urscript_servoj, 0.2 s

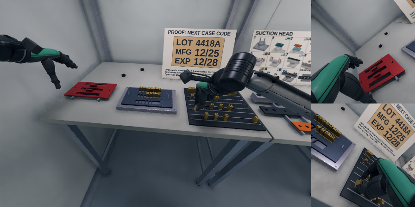R joints 73 58 -54 127 50 -94 65, 501 -190 68, 0 0 -100, 99 -15 0, 2, tips 14 33 124, 17 56 126, 6 44 67, -10 40 59, -21 41 54. L joints 86 73 -58 103 71 -59 22, 612 331 151, 24 -4 -97, -96 15 -24, 96, tips 15 12 123, 21 -106 124, 4 -106 125, -13 -107 122, -28 -104 102. Torso joints 181. Base. Camera 179 -5 374, 74 -4 -67, -5 -100 1
servoj([1.2789, 1.0150, -0.9414, 2.2192, 0.8685, -1.6367, 1.1365]) # right
rq_move(249) # right
set_thumb([0.014, 0.033, 0.124]) # right
set_index([0.017, 0.056, 0.126]) # right
set_middle([0.006, 0.044, 0.067]) # right
set_ring([-0.010, 0.040, 0.059]) # right
set_little([-0.021, 0.041, 0.054]) # right
servoj([1.4928, 1.2713, -1.0086, 1.7943, 1.2462, -1.0349, 0.3825]) # left
rq_move(0) # left
set_thumb([0.015, 0.012, 0.123]) # left
set_index([0.021, -0.106, 0.124]) # left
set_middle([0.004, -0.106, 0.125]) # left
set_ring([-0.013, -0.107, 0.122]) # left
set_little([-0.028, -0.104, 0.102]) # left
set_torso([0.181])
set_base([0.000, 0.000, 0.0000])

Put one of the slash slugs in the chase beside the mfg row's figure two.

servoj([1.3825, 0.8252, -1.0004, 2.0887, 0.8369, -1.7149, 1.1497]) # right
rq_move(255) # right
set_thumb([0.016, 0.048, 0.120]) # right
set_index([0.019, 0.041, 0.119]) # right
set_middle([0.006, 0.044, 0.066]) # right
set_ring([-0.010, 0.041, 0.057]) # right
set_little([-0.021, 0.041, 0.053]) # right
servoj([1.4916, 1.2715, -1.0091, 1.7929, 1.2471, -1.0331, 0.3811]) # left
set_base([0.000, 0.000, 0.0002])
